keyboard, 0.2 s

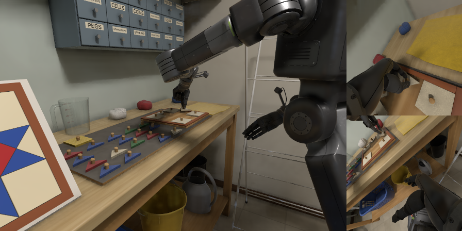R 355 314 863, -71 45 -54, -36 42 83, 96, tips 15 -12 123, 21 106 124, 4 106 125, -13 107 122, -28 104 102. L 54 243 1113, 0 100 0, 35 0 -94, 1, tips 16 -36 125, 16 -60 126, 7 -43 69, -10 -41 61, -22 -40 55. Base. Camera 305, 0 26 97, 100 1 0

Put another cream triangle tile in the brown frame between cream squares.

L> f1 x1
